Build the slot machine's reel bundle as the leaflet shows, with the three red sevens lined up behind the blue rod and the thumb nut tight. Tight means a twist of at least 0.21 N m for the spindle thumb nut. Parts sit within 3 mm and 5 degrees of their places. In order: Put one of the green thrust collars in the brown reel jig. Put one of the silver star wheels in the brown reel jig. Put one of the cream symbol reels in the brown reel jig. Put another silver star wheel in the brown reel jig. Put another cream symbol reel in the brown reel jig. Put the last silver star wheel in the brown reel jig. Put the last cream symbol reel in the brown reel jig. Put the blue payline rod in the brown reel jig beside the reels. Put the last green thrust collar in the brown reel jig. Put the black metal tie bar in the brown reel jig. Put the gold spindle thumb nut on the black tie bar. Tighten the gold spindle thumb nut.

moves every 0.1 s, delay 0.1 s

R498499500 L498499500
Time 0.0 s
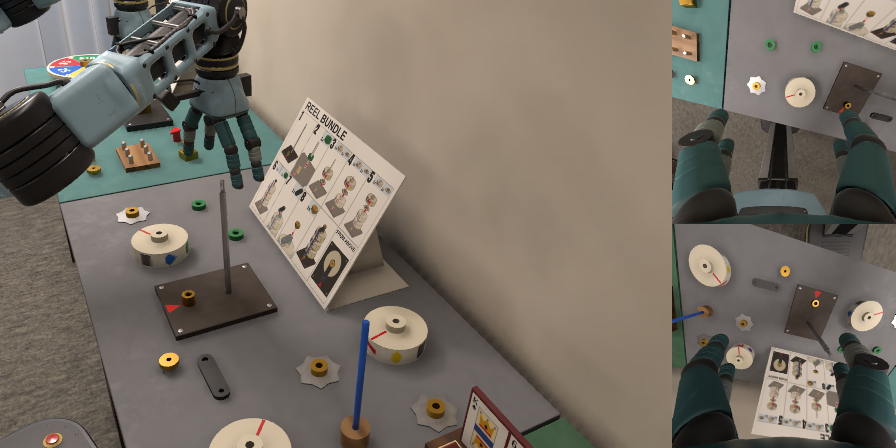C532 R464605451499600500432499573112t519434631i519566631m481566631r481434631e427573388 L413604530500600501568500426112t519566631i519434631m481434631r481566631e347576560

R498496500 L498497500
R498489500e500490501 L498490500e501491499
R498481500e500481501 L498481500e501482499
R498474500e500474501 L498473500e501475499
R498471500e500472501 L498472500e501473499
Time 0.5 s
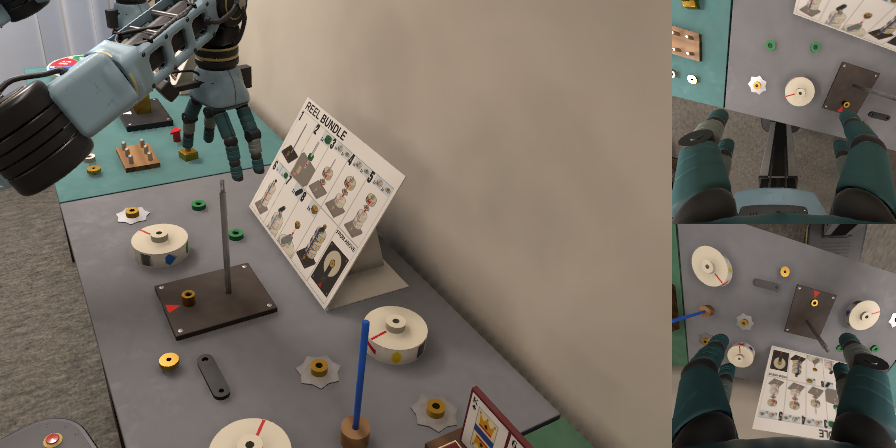C532 R464600451499600500432499573112t519434631i519566631m481566631r481434631e426568389 L413599531500600501568501426112t519566631i519434631m481434631r481566631e347570560

R498474500e501474501 L498474500e501474500
R498481500e501480500 L498482500e501480501
hold
hold
hold
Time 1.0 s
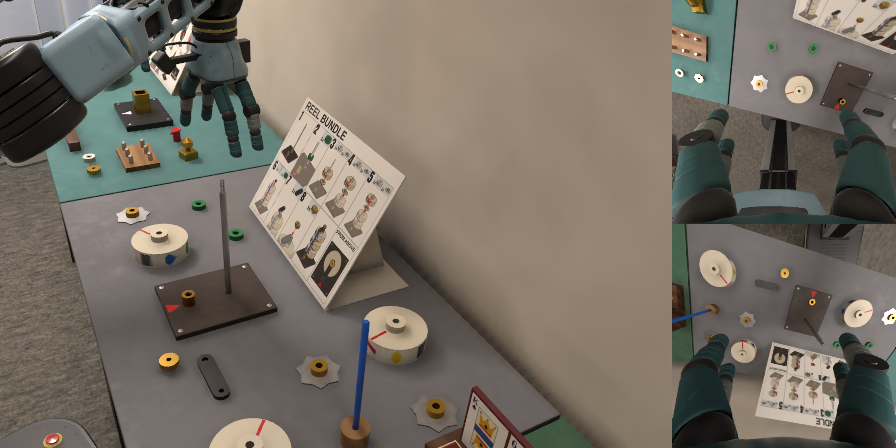C532 R464593451499600500432499573112t519434631i519566631m481566631r481434631e427561388 L413592531500600501568501426112t519566631i519434631m481434631r481566631e347563560

hold
hold
R498499499 B500498500
B500492500
B500483500
B500473500
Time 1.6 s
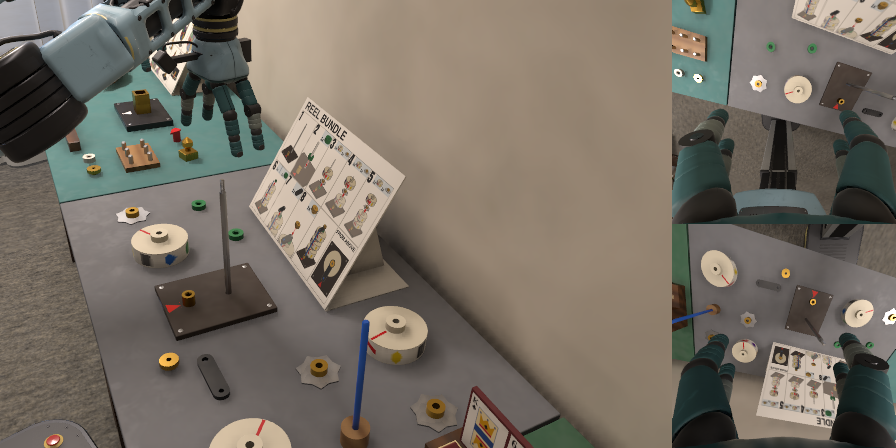C532 R466592449499600500432500573112t519434631i519566631m481566631r481434631e429561386 L414592529500600500568500426112t519566631i519434631m481434631r481566631e349563557

B500465500
B500457499
B500451499
B500448500
B500446500
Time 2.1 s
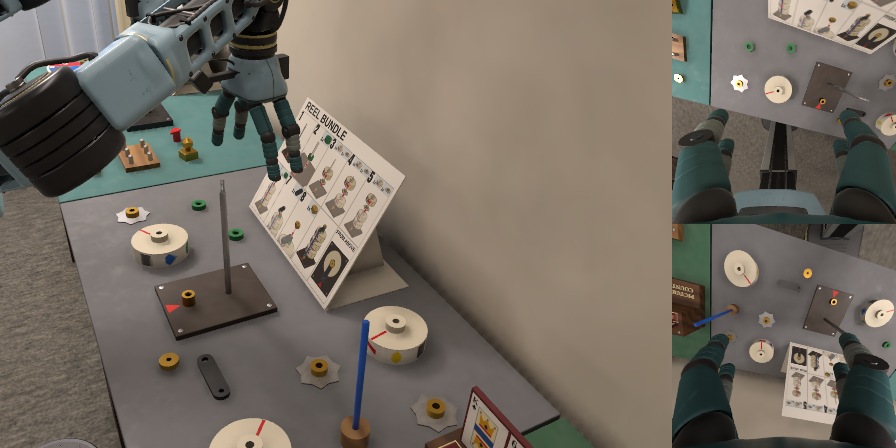C532 R483593430499600500432499573112t519434631i519566631m481566631r481434631e445561368 L432592510500600501567501426112t519566631i519434631m481434631r481566631e366563540

B500445500
B500446499
B500449499
B500453500
B500459500
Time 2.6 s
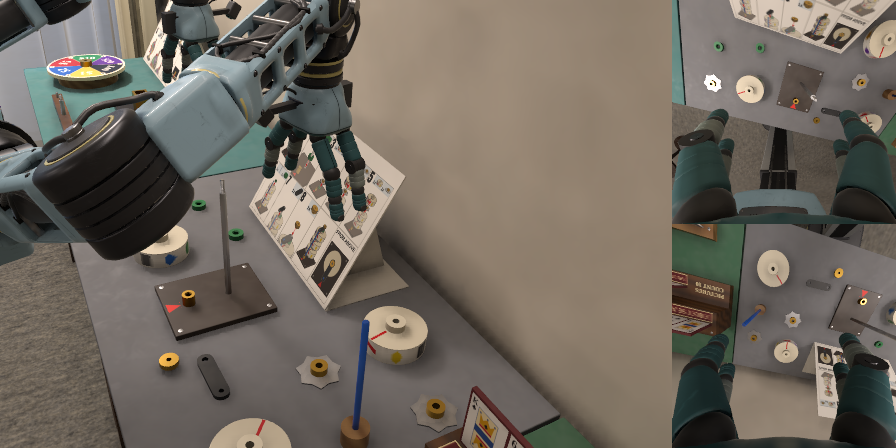C532 R503593409499600500432499574112t519434631i519566631m481566631r481434631e465561347 L451592489500600501567501426112t519566631i519434631m481434631r481566631e385563519

B500467500
B500476500
B500486500
B500495500
hold
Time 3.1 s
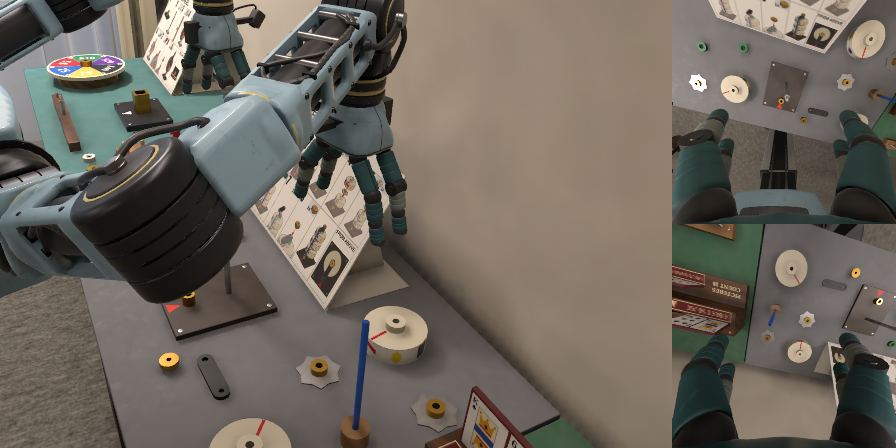C532 R510593401499600500432499574112t519434631i519566631m481566631r481434631e472560339 L459592480500600501567501426112t519566631i519434631m481434631r481566631e392563511

hold
hold
hold
hold
hold
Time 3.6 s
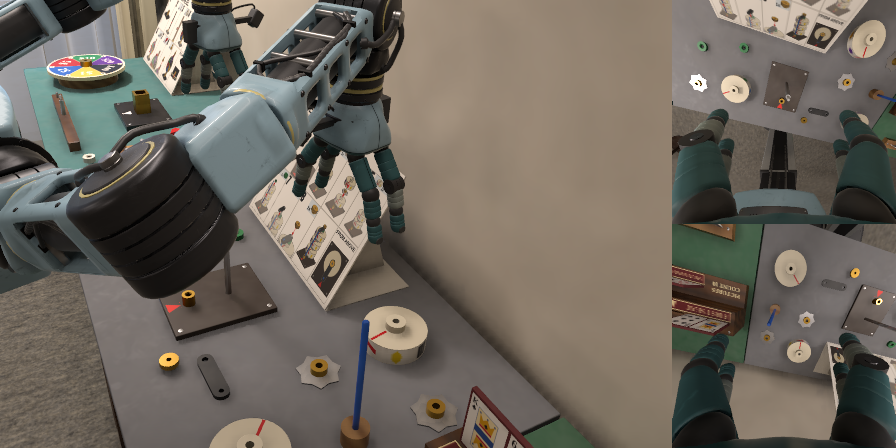C532 R510593401499600500432499574112t519434631i519566631m481566631r481434631e472561338 L459592481500600501567501426112t519566631i519434631m481434631r481566631e393563510

hold
hold
hold
hold
hold
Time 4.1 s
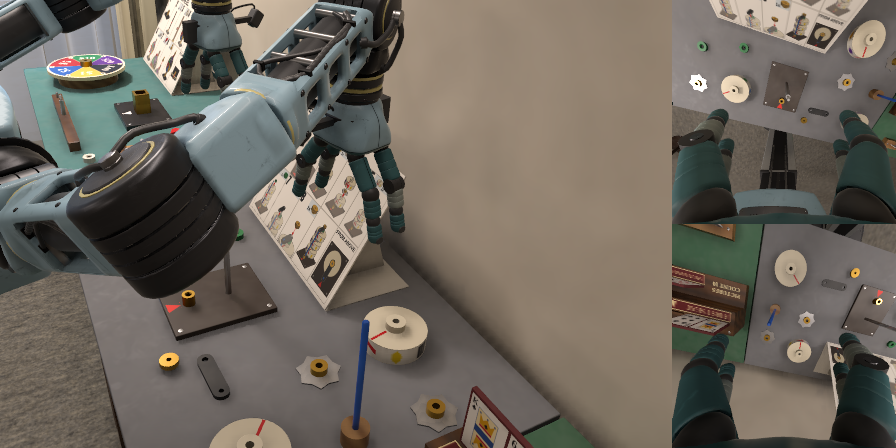C532 R510592401499600500432499574112t519434631i519566631m481566631r481434631e472561339 L458592481500600501567500426112t519566631i519434631m481434631r481566631e393563511

hold
hold
hold
hold
hold
hold
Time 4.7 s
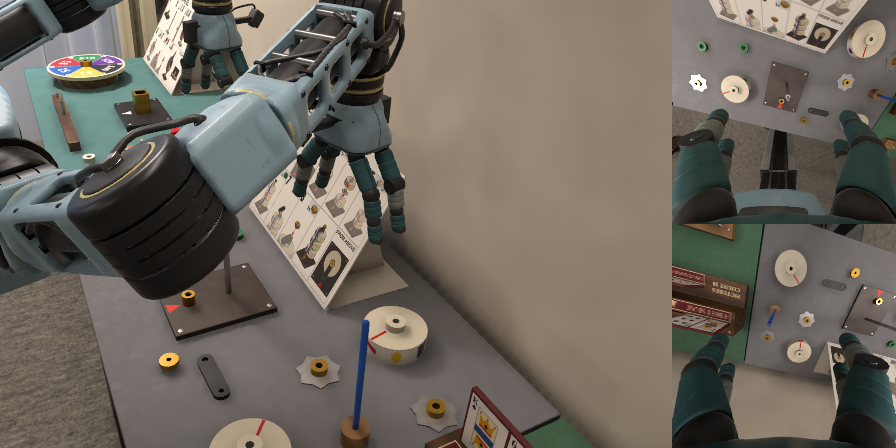C532 R510593401499600500432499574112t519434631i519566631m481566631r481434631e472561338 L459592481500600501567501426112t519566631i519434631m481434631r481566631e393563511

L499500498499500500500
L500503494494502499500
L501508487486505498500
L503512477475507496500e498520512
L505512467463508493500
L507506460452508490500e492538521
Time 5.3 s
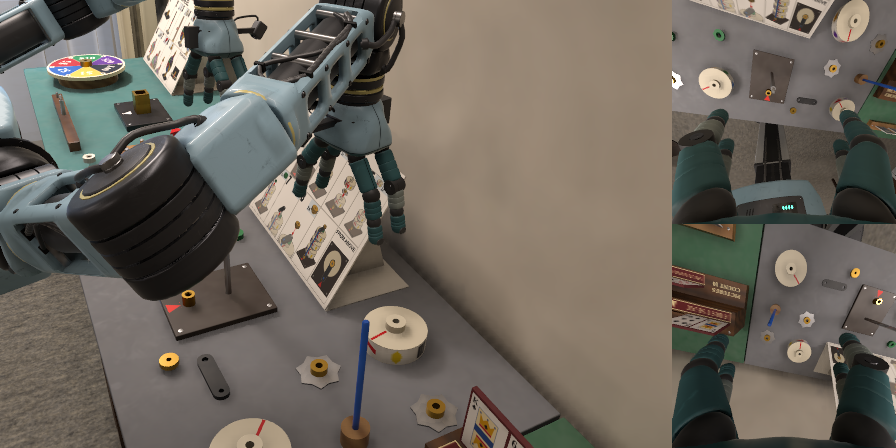C532 R510593401499600500432499574112t519434631i519566631m481566631r481434631e472561339 L460595473502597476562479424112t519566631i519434631m481434631r481566631e392569514

L509494459442505487500e487548524
L511477466433500484500e481556525
L514460484426491482500e475565524
L519449513421480482500e466573521
L524448552419468486500e458577516
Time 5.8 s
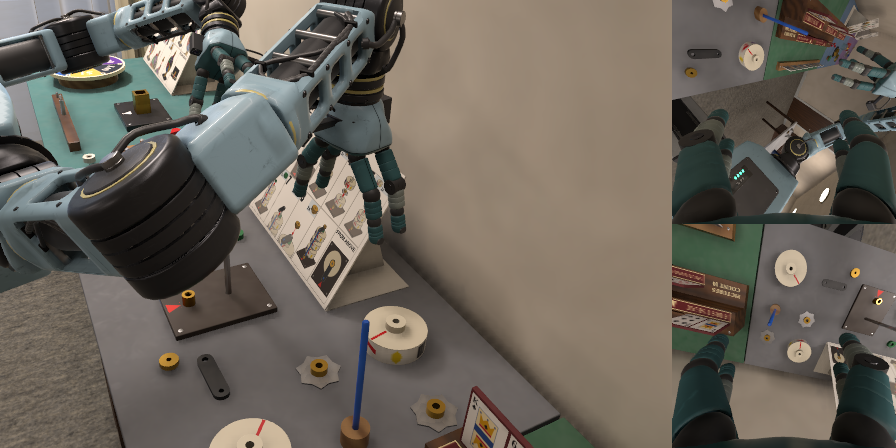C532 R510593401499600500432499574112t519434631i519566631m481566631r481434631e472561338 L466583459520532408551416482112t519566631i519434631m481434631r481566631e384593525

L526461595420457493500e449577509
L523492632424448502500e441573502
L514533657429443514500e434567494
L499580665435442526500e430559488
L479622654441446537500e427548482
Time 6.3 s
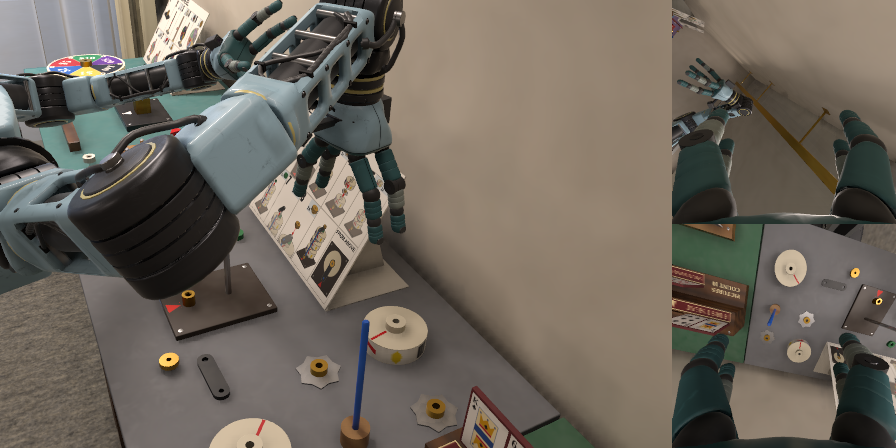C532 R510593401499600500432499574112t519434631i519566631m481566631r481434631e472561338 L478587521586457472517472595112t519566631i519434631m481434631r481566631e359621527

L456653628447453546500
L436662594456461552500e431522480
L424646562468469554500e438507484
L420619536479478553500e449495490
L421592518486485549500e459488494
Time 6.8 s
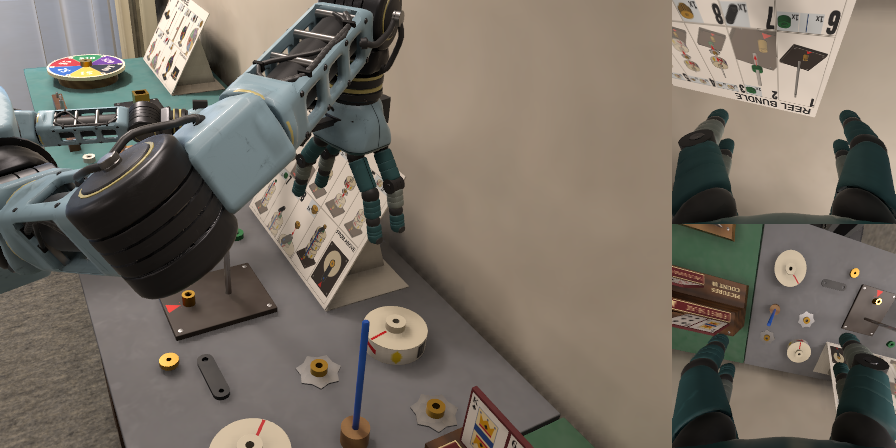C532 R509592401499600500432499574112t519434631i519566631m481566631r481434631e472561338 L455645557594522526470515594112t519566631i519434631m481434631r481566631e330629521

L424572508490490545500e466485496
L429556501491493539500e473485498
L438542497493495533500
L449530495494497526500e485489500
L463519495496498519500
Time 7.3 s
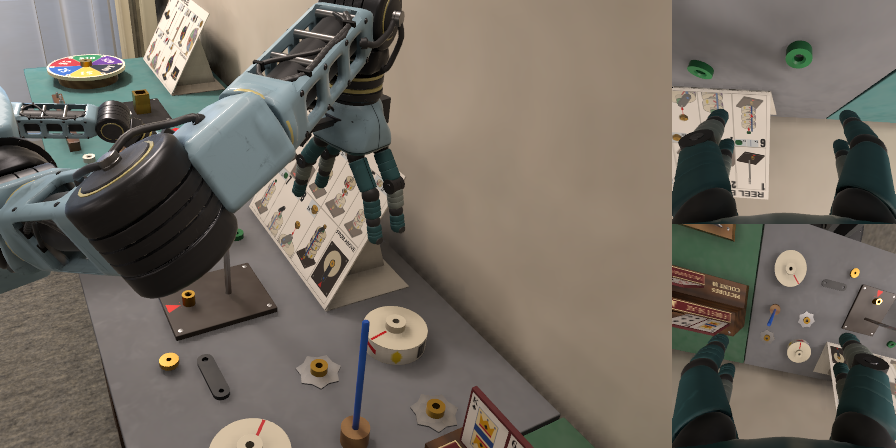C532 R510592401499600500432499574112t519434631i519566631m481566631r481434631e472561339 L426670559565570530455503589112t519566631i519434631m481434631r481566631e317623520

L478510496497499512500
L489504498
hold
hold
hold
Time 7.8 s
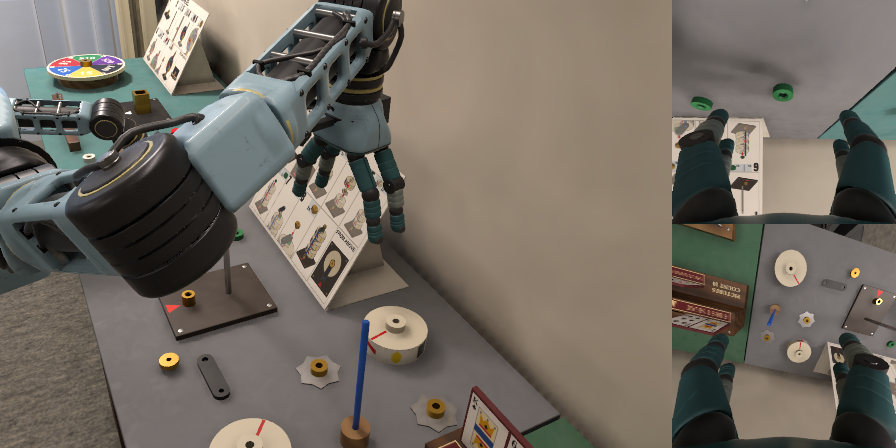C532 R510592401499600500432499574112t519434631i519566631m481566631r481434631e472561339 L421673559556577529454500589112t519566631i519434631m481434631r481566631e316622520

hold
hold
L499499499
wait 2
L501502500t500491500i500510500m500510500r500491500
L505506502t500488500i500512500m500512500r500488500
L510511504t500489500i500512500m500512500r500488500
L513515506t500489500i500511500m500511500r500489500
L515517506t500489500i500511500m500511500r500489500
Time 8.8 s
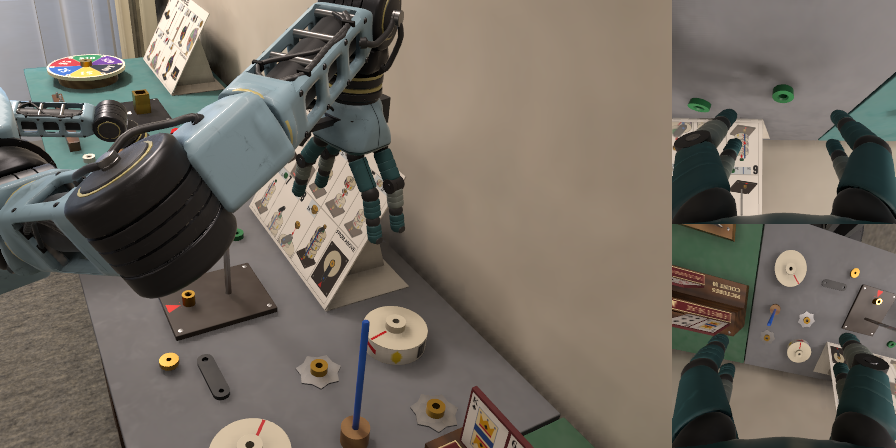C532 R510592401499600500432499574112t519434631i519566631m481566631r481434631e472561339 L423675560556577529454500589093t519554631i519446631m481446631r481555631e320625520

L515517506t500489500i500511500m500511500r500489500
L513514505t500489500i500511500m500511500r500489500
L510510504t500489500i500511500m500511500r500489500
L506506502t500500499i500500499m500500499r500500499
Lt500492499i500512499m500512499r500488499
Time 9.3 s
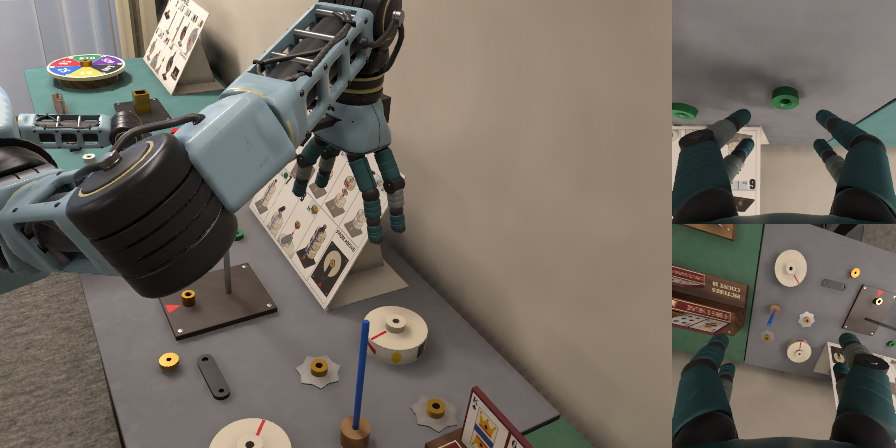C532 R510592401499600500432499574112t519434631i519566631m481566631r481434631e472561339 L429682562556577529454500589061t519538631i519460632m481460632r481540632e326630519

Lt500497500i500504500m500504500r500496500
Li500505500m500505500r500495500
L499499499t500492499i500511498m500511498r500489498
Lt500499500i500501500m500501500r500499500
L499500500t500501500i500499500m500499500
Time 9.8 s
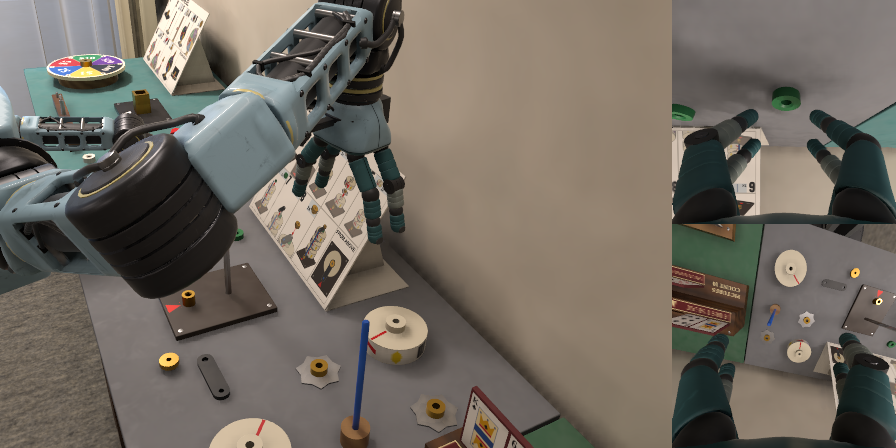C532 R510592401499600500432499574112t519434631i519566631m481566631r481434631e472561339 L429682562556577529454500589046t519531631i519469631m481469631r481531631e327630519

L500502500501500499500
L500505501
L500507502501500498500
L500509503501500498500r500501500
L500510503502500497500
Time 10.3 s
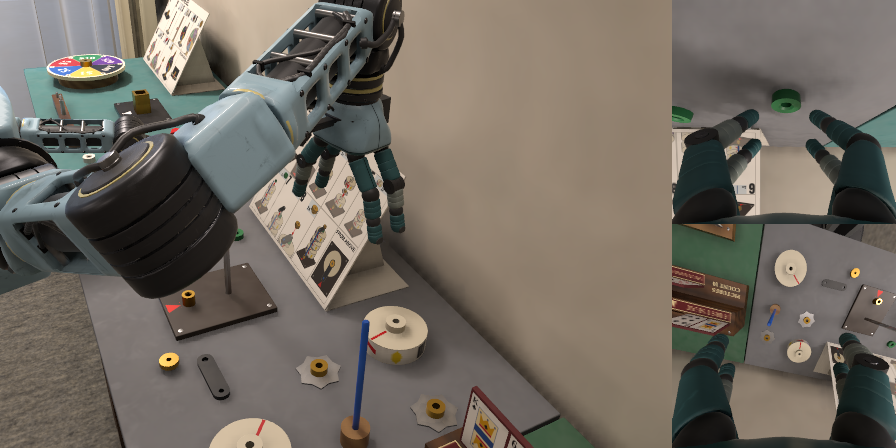C532 R510592401499600500432499574112t519434631i519566631m481566631r481434631e472561339 L430684563558576530454500589052t519534631i519466631m481466631r481533631e327631519

L501509502
L501507501501500498500
L500504500
hold
hold
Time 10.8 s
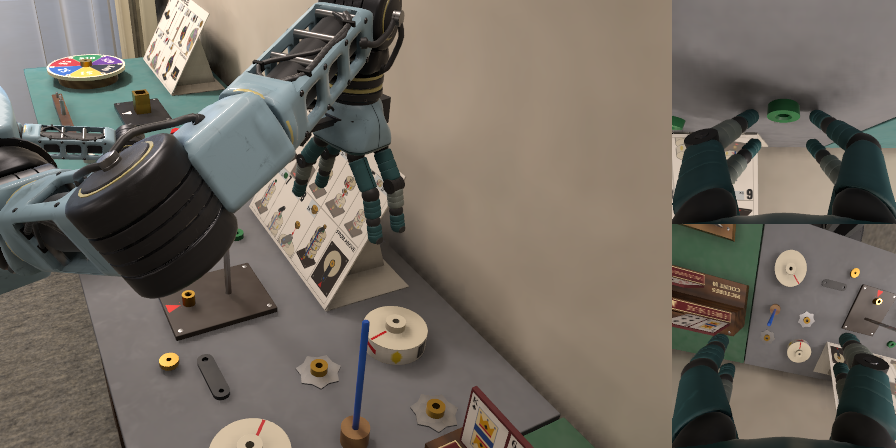C532 R510592401499600500432499574112t519434631i519566631m481566631r481434631e472561339 L431687563560574531454500589052t519534631i519466631m481466631r481534631e327632518

L499500500
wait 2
Lt500494500i500506500m500506500r500494500
Lt500488500i500512500m500512500r500488500
Lt500488500i500512500m500512500r500488500
Lt500489500i500512500m500512500r500489500
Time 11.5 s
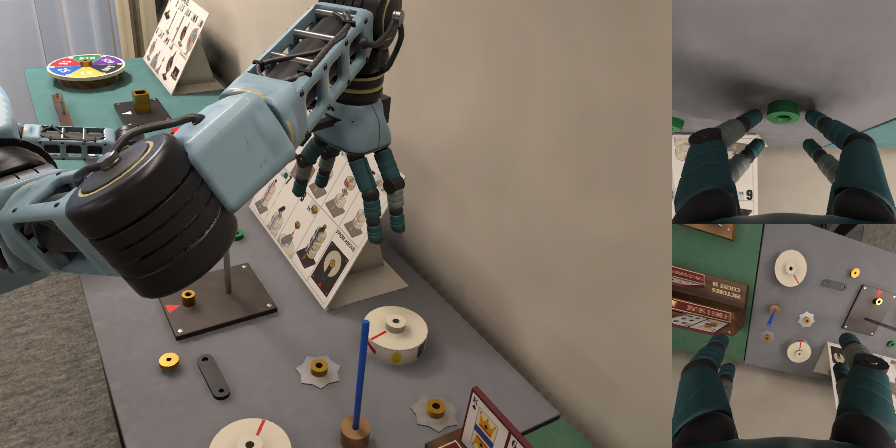C532 R510592401499600500432499574112t519434631i519566631m481566631r481434631e472561339 L431687564560574531454500589035t518525631i519474631m481474631r481526631e327633518

Lt500494499i500508498m500508498r500491498
Lt500492497i500513496m500512496r500488496
Lt500494497i500510496m500507497r500492497
Lt500492498i500512497m500507498r500493498
hold
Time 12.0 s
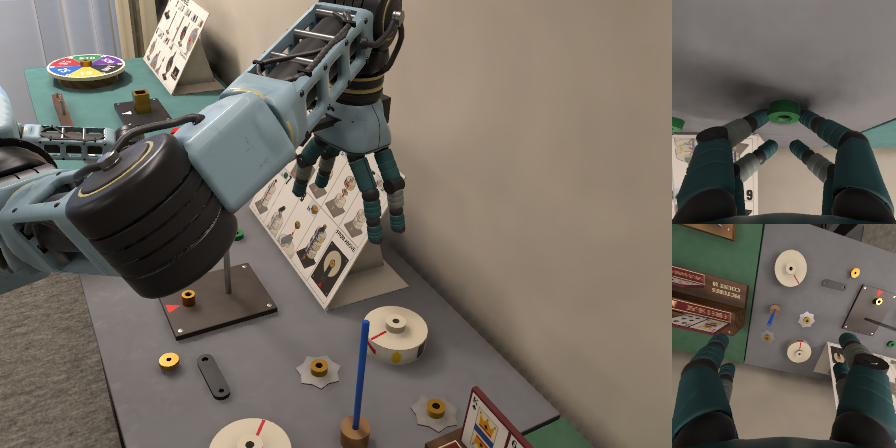C532 R510592401499600500432499574112t519434631i519566631m481566631r481434631e472561339 L431687564560574531454500589029t518522630i519477631m481487628r481513628e327633518

hold
L499498499
L499496499
L499492499
L499488499
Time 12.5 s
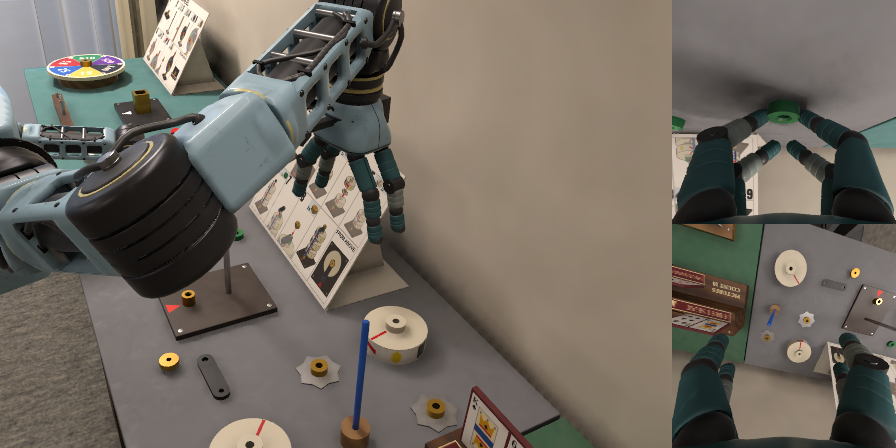C532 R510592401499600500432499574112t519434631i519566631m481566631r481434631e472561339 L430686563560574531454500589029t518522631i519477631m481489628r481511628e327632518

L500484500
L500481499
L501476496
L503471490
L506465481500501499500
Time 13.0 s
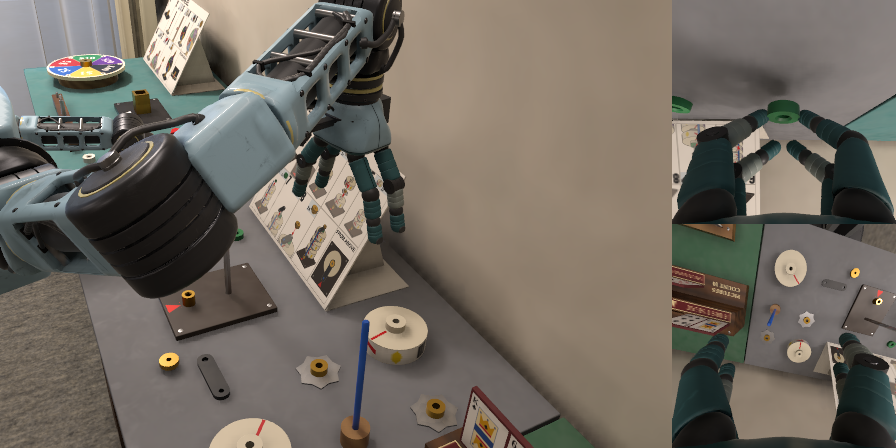C532 R510592401499600500432499574112t519434631i519566631m481566631r481434631e472561339 L431678562560574531454500589029t518522631i519477631m481489628r481511628e326629520

L508459473500503499500t500492498i500514496m500501500r500499500
L510456467500506500500t500490497i500516495m500503499r500497499
L512454462500509500500t500488496i500518494m500505498r500495498
L513454460500510500500t500487496i500520493m500507497r500493497e506496505
L514455459500509500500t500486495i500522492m500507497r500493497
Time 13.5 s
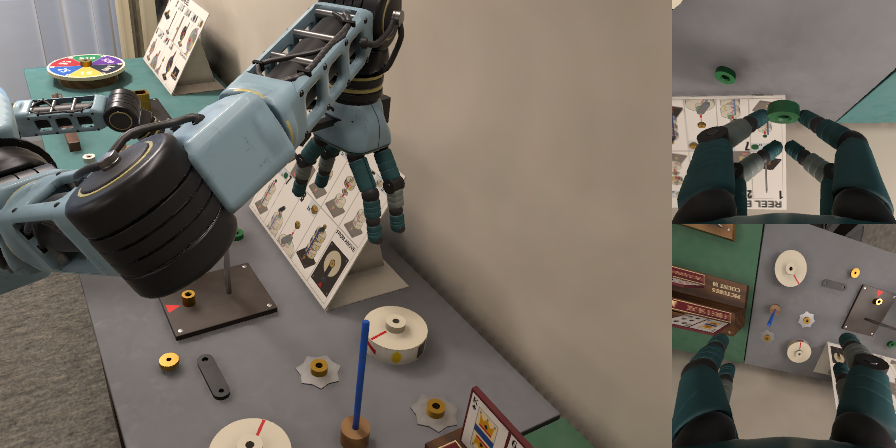C532 R510592401499600500432499574112t519434631i519566631m481566631r481434631e472561339 L435659548562574526462500592028t518521631i519477631m481493626r481507627e325626522

L514455459500509500500t500485495i500524491m500507497r500493497
L514455460500508500500i500523491m500505497r500494497
L514455460499508500500t500486496m500504498r500495498
L514455459499508500500t500487496i500522492r500496498
L515456459500509500500
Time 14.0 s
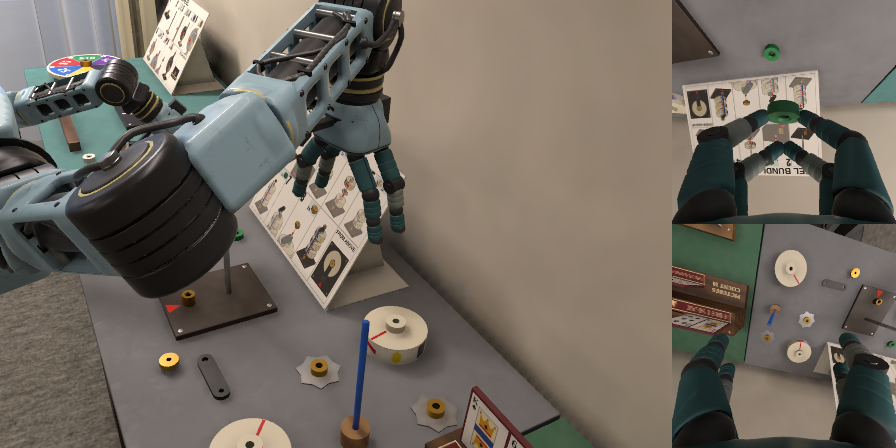C532 R510592401499600500432499574112t519434631i519566631m481566631r481434631e472561339 L441638529565574518474500596027t518521631i519478631m481494626r481506626e333625525

L516457458500509500500i500521493m500503499r500497499
L516459457500509499500
L516460455499510499500
L518464453500509500500
L520470450500508500500
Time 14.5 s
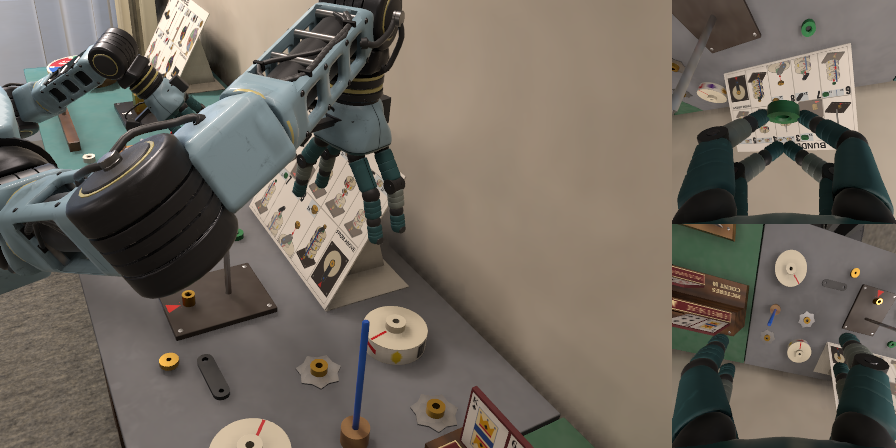C532 R510592401499600500432499574112t519434631i519566631m481566631r481434631e472561339 L448622511567574510485500599027t518521631i519478631m481493626r481506627e350624527

L523480447500507500500t500492498i500514496m500497501r500503501
L525489446500507500500t500495499i500510498m500493503r500507503
L524497447499506500500i500510497
L522502452499506499500t500494499i500511497m500496502r500504502
L517504459499505499500m500499500r500501500
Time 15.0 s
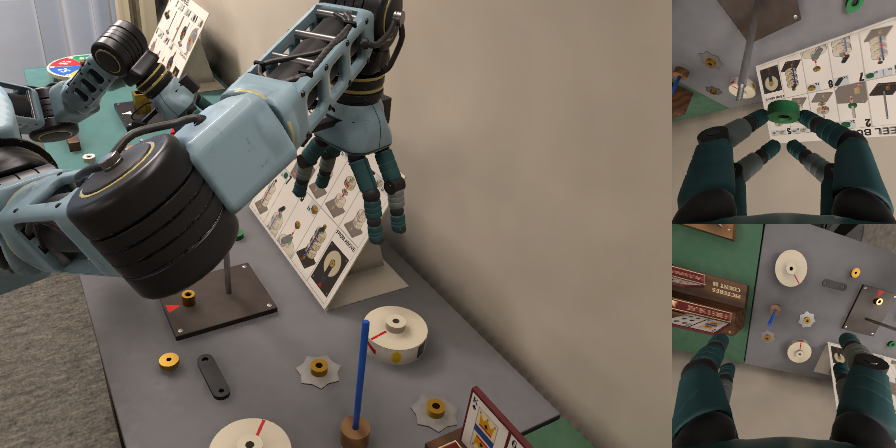C532 R510593401499600500432499574112t519434631i519566631m481566631r481434631e472561339 L458618488567574504495500600029t518522631i519477631m481487629r481512629e371622523

L512504468500504499500t500492498i500514496m500503499r500497499
L508502477500503500500t500490497i500516495m500504498r500496498
L505501485t500492497i500513496m500502499r500498499
Lt500494498i500510497m500497500r500503500
Lm500496501r500504501
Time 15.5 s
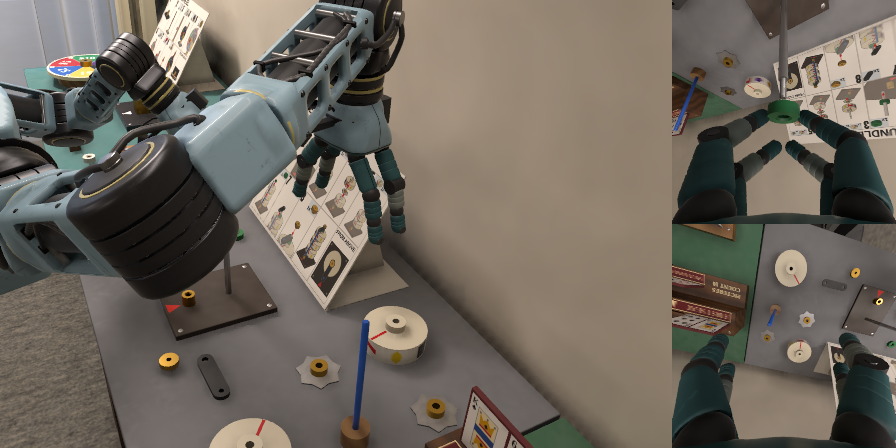C532 R510593401499600500432499574112t519434631i519566631m481566631r481434631e472561339 L462619478567574501499500600028t518522631i519477631m481489628r481511628e378622519

Lm500497501r500503501
L498499500t500493498i500512496m500501500r500499500
hold
Lt500492498
hold
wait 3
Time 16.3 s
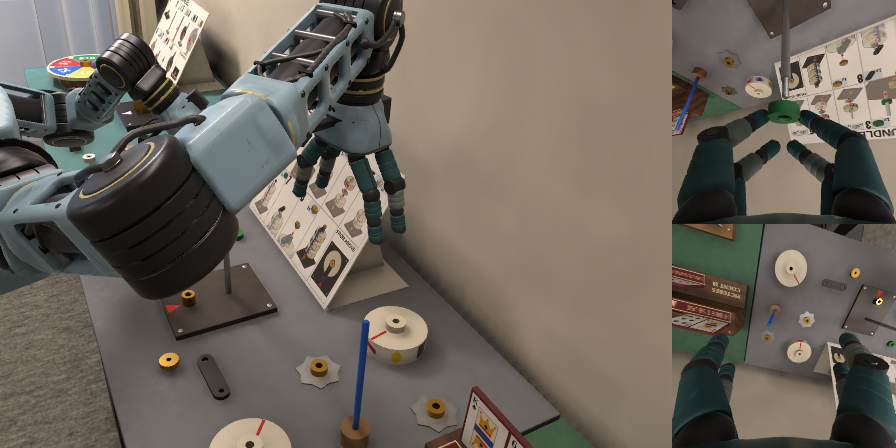C532 R510593401499600500432499574112t519434631i519566631m481566631r481434631e472561339 L462619478567574501499500600028t518522631i519478631m481488628r481511628e378622519

L497503501
L497506501
L497511501
L497514500e492510497
L498517500
L498517500
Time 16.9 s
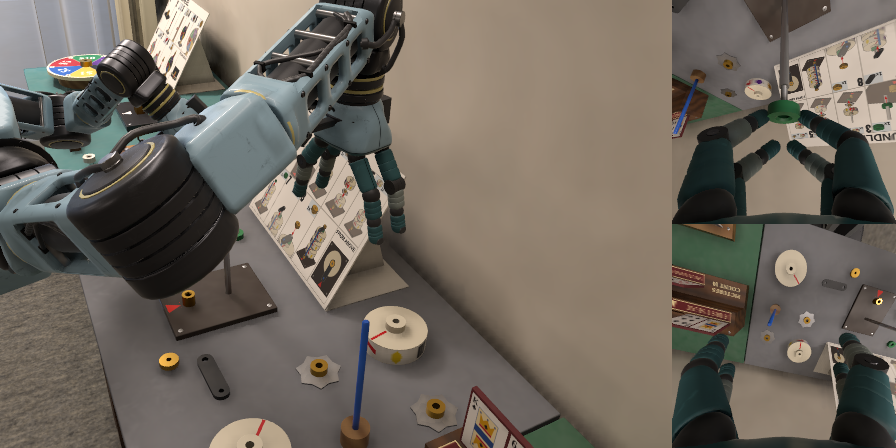C532 R510592401499600500432499574112t519434631i519566631m481566631r481434631e472561338 L462623478567574501499500600028t518522631i519478631m481489628r481511628e375625519

L498518500
L498517500
L498517501
L498517500
L498517500
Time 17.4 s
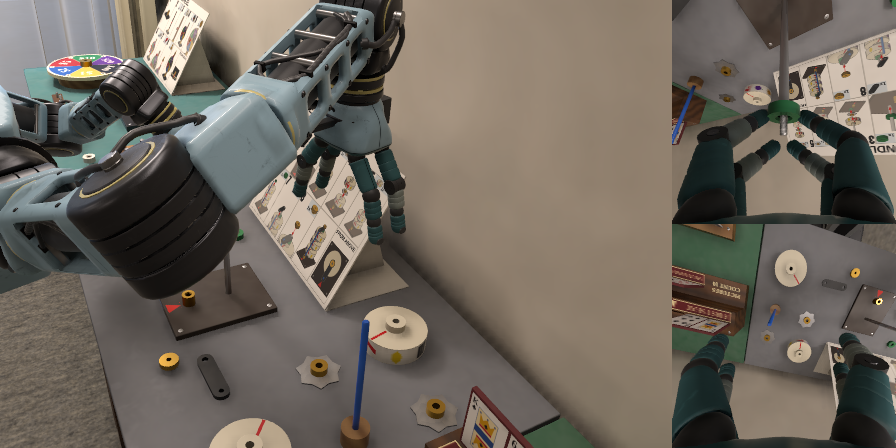C532 R510593401499600500432499574112t519434631i519566631m481566631r481434631e472561338 L462632478567574501499500600028t518522631i519478631m481489628r481511628e371628518

L499517500
L498518500
L498518500
L498517501
L498516500
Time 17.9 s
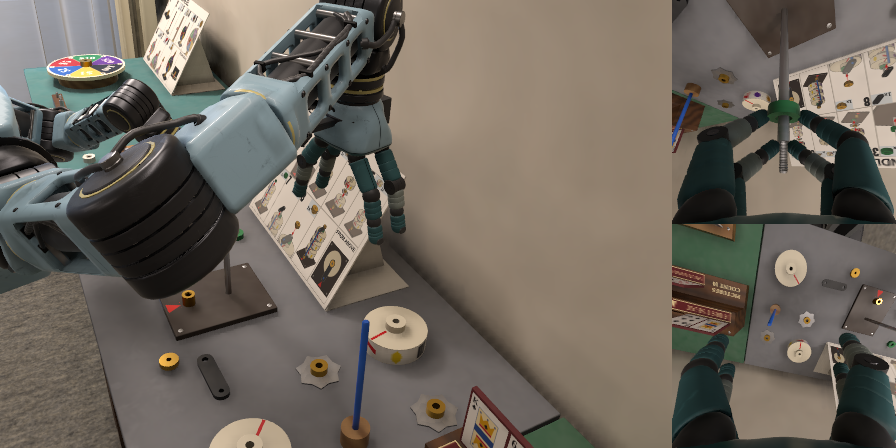C532 R510593401499600500432499574112t519434631i519566631m481566631r481434631e472561338 L462639478567574501499500600028t518522631i519478631m481489628r481511628e367631518

L498514500
L498510500
L498506500
hold
hold
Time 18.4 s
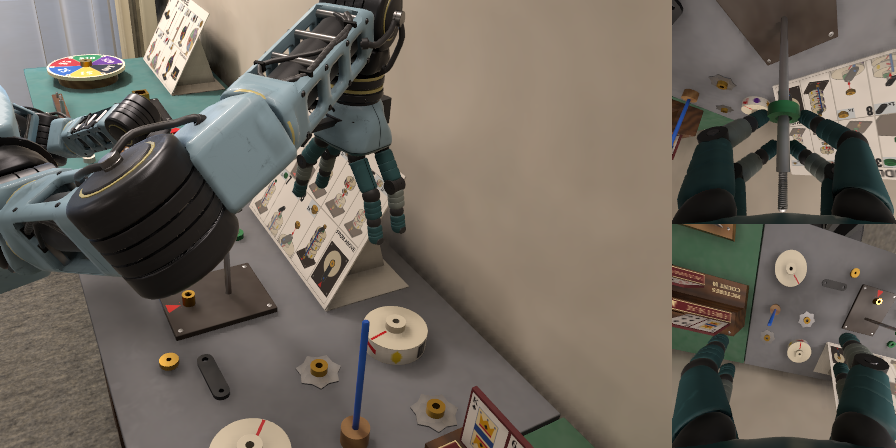C532 R510593401499600500432499574112t519434631i519566631m481566631r481434631e472561338 L462644479567574501499500600028t518522631i519478631m481489628r481511628e365633517

hold
L498505500
L498512500
L498522499
L498530499
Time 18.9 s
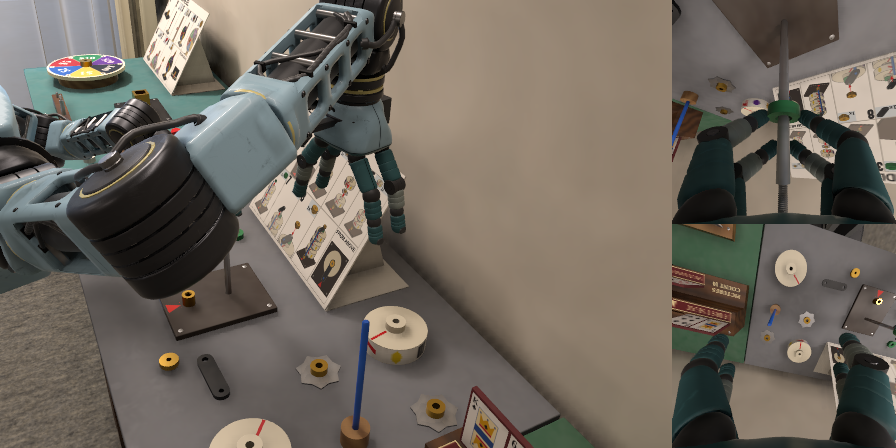C532 R510593401499600500432499574112t519434631i519566631m481566631r481434631e472561338 L462649478567574501499500600028t518522631i519478631m481489628r481511628e364634517

L498534499i500514496m500501500r500499499
L497536500t500490498i500516495m500504499r500496499
L497535499t500488497i500518494m500506498r500494498
L497535499t500490497i499516495m500503499r500498499
L498535500t500489497m500502499r500498499
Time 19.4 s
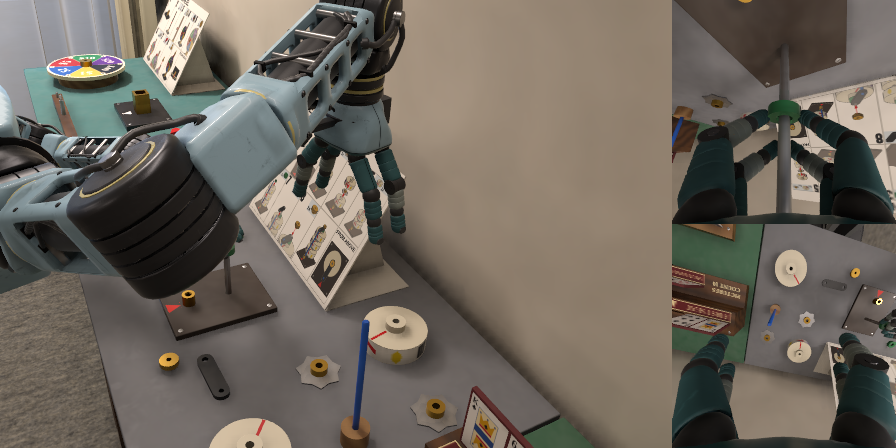C532 R510593401499600500432499574112t519434631i519566631m481566631r481434631e472561338 L461665478567574501499500600028t518522631i519478631m481492627r481507627e359638514

L498535500i499516494
L498535500i499517494
L498533500t500489496m500501499
L498529501
L499523501t500490497i499516495m500499500r500500499
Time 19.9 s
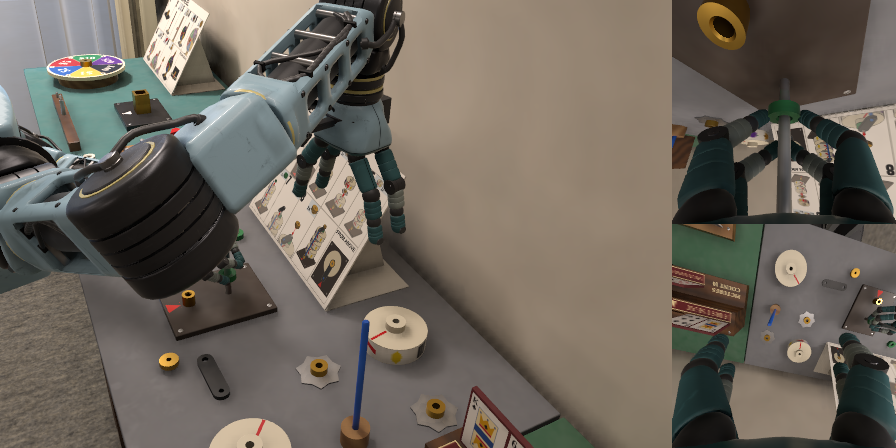C532 R510593401499600500432499574112t519434631i519566631m481566631r481434631e472561338 L461678478567574501499500600028t518522631i519478631m481493627r481507627e355641512

L498517500t500489497m500501500r500499500
L498512499i499517494r500499499
L498509500m500501500
L499507500t500491498i499514496m500498501r500502501
L499505500t501492498i499512496m500496501r500504501
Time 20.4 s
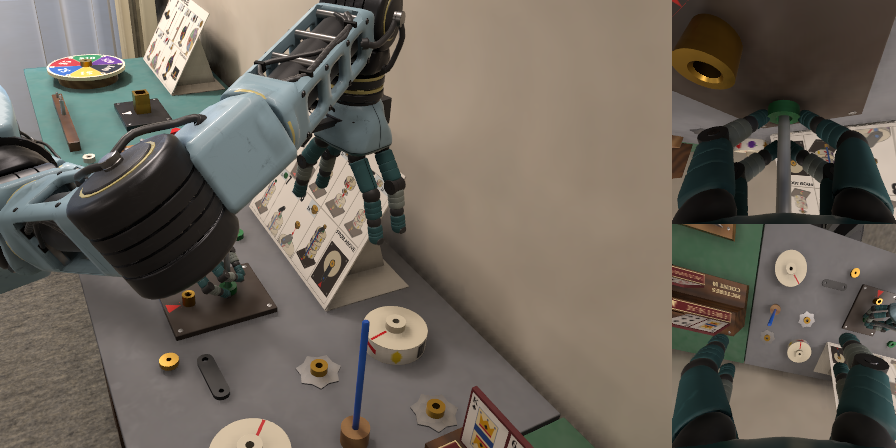C532 R510593401499600500432499574112t519434631i519566631m481566631r481434631e472561339 L461684478567574501499500600028t518522631i519478631m481492627r481508627e355642510

Lt501494498i499509497m500494502r500506502
Li499509498r500505502
Lt500493498i499511497m500498501r500502501
Lt500490497i499515495m500504498r500496499
Lt500488497i499518494m500507497r500493497
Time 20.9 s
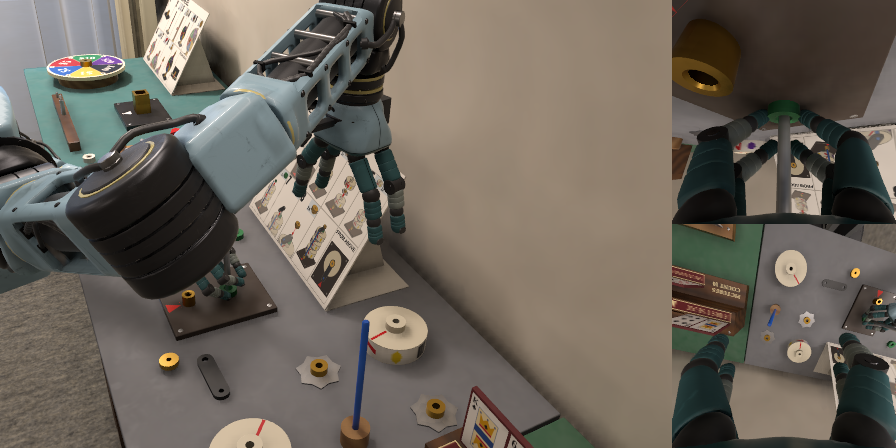C532 R510593401499600500432499574112t519434631i519566631m481566631r481434631e472561339 L462684478567574501499500600028t519522631i519478631m481489628r481511628e355642510

Lt500487496i499520493m500509496r500491496
Lt500486495i499522491m500508496r500492496
Lt500493498i500512496m500502499r500498499
Lt500501500i500499500m500497501r500503501
Lt500503500i500497500m500495502r500505502
Lt500504500i500496500m500493502r500507502
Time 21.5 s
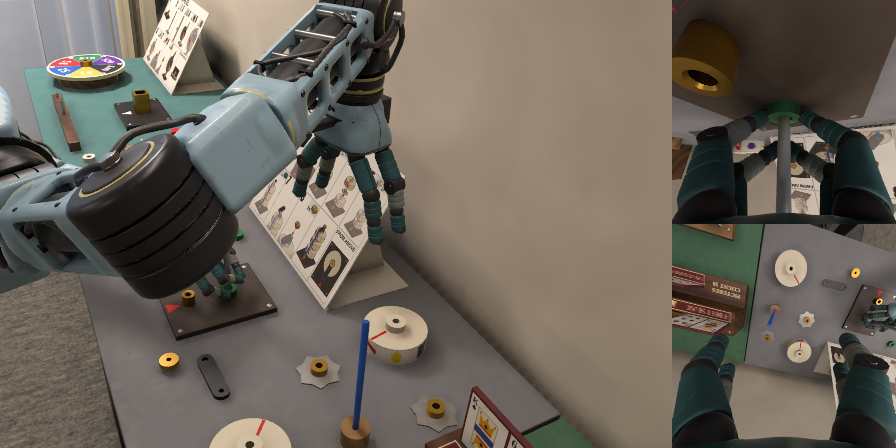C532 R510593401499600500432499574112t519434631i519566631m481566631r481434631e472561339 L462684478567574501499500600031t519523631i519476631m481491627r481508627e355642510

Lt500510500i500489500m500483503r500517503
Lt500516500i500484500m500479503r500522503
Lt500516500i500483500m500480503r500520503
Lt500513500i500485500m500486502r500514502
hold
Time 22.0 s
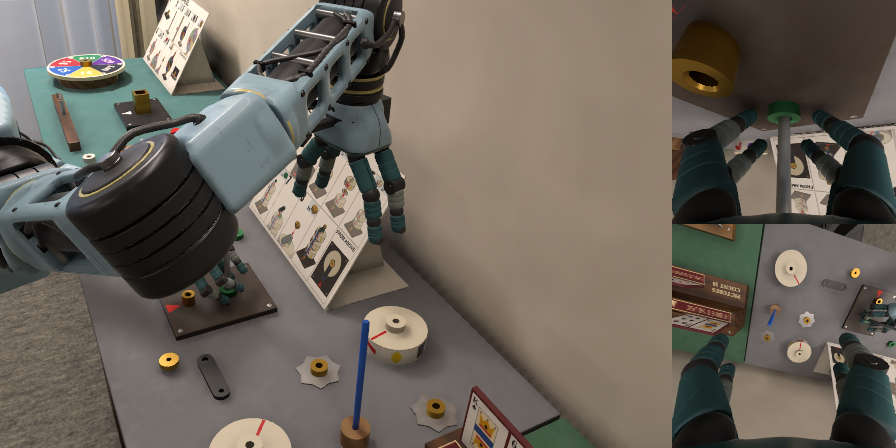C532 R510593401499600500432499574112t519434631i519566631m481566631r481434631e472561339 L461685478567574501499500600064t518541631i519460631m481469631r481531631e355642510

L499500500t500497500i500499500m500496500r500504500
Lt500494500i500508500m500505499r500495499
Lt500487499i500519498m500514497r500486497
Lt500484498i500527496m500523495r500477495
Lt500485498i500524496m500518496r500482496
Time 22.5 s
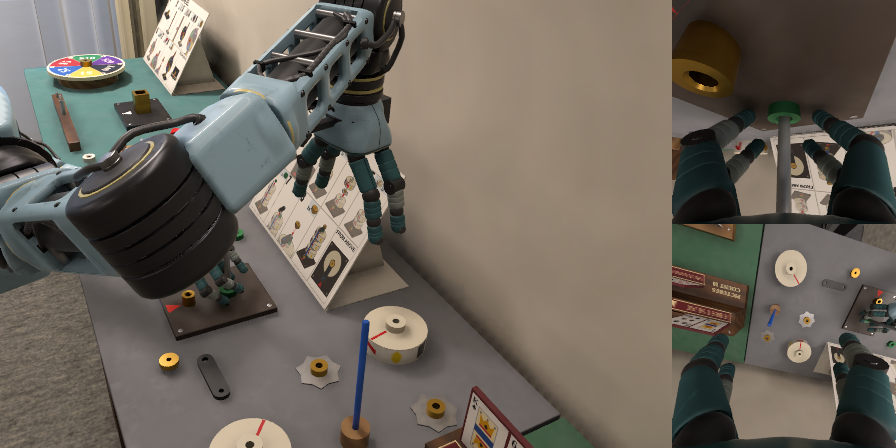C532 R510593401499600500432499574112t519434631i519566631m481566631r481434631e472561339 L461685478567574501499500600037t518529630i519475629m481481628r481519628e355642510

Lt500492499i500511498m500505499r500495499
Lt500509502i500485503m500481504r500519504
Lt500513502i500482503m500479504r500521504
Lt500514502i500482502
Lt500509501
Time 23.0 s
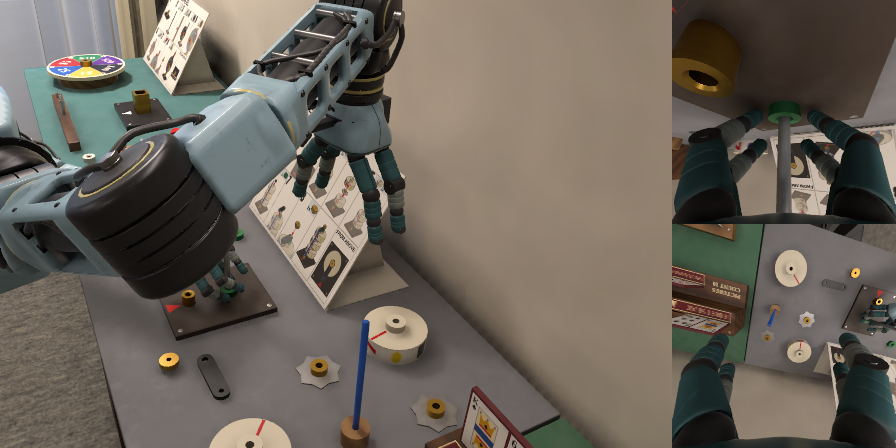C532 R510592401499600500432499574112t519434631i519566631m481566631r481434631e472560339 L461684478567574501499500600057t518537631i519464631m481467631r481533631e355642510

Lt500501500i500492500
L496498499
L493495499t500497499i500498500
L489490499i500502500
L485485499t500498500i500505500
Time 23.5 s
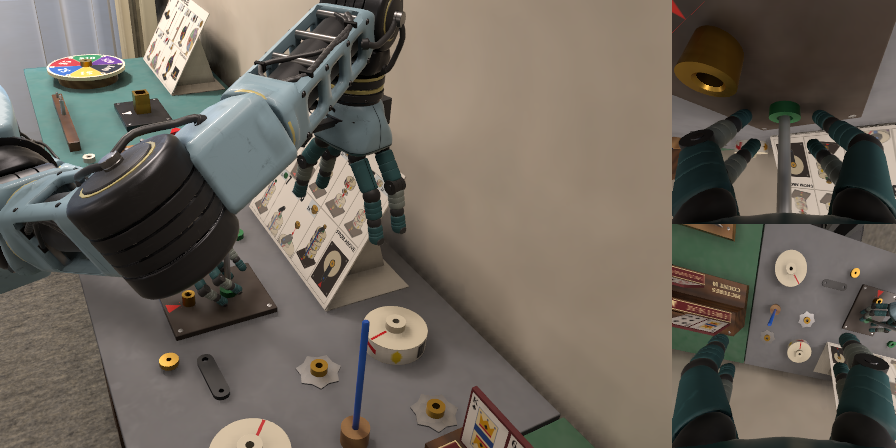C532 R510593401499600500432499574112t519434631i519566631m481566631r481434631e472561339 L459683478567574501499500600060t518536631i519460631m481465631r481535631e353642511

L480480498i500505500
L475475499i500504500
L470471504
L466469511500502500500
L465472518500507500500i500501500
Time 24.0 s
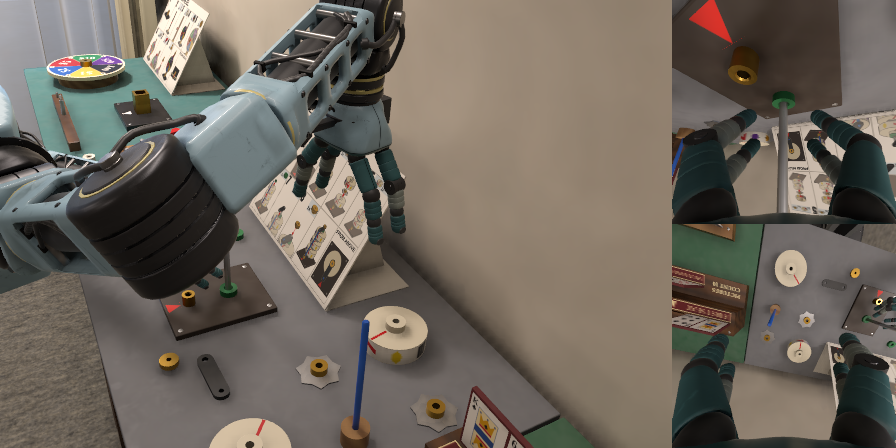C532 R510593401499600500432499574112t519434631i519566631m481566631r481434631e472561339 L448671480567574500500500600055t518535631i519464631m481465631r481535631e345638516

L465476523500513500500
L465482530500518500500
L465485535500519500500
L465487538500519500500
L467488538499519499500
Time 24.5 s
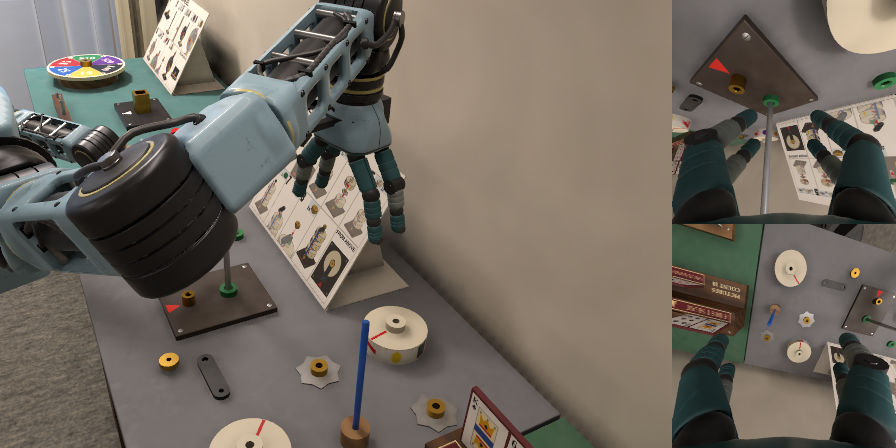C532 R510592401499600500432499574112t519434631i519566631m481566631r481434631e472561339 L435665492565574485523500597055t518535631i519464631m481465631r481535631e326619526

L468492538499518499500
L470497538499517499500
L473506537500516499500
L477513534500516499500
L483514526500513500500
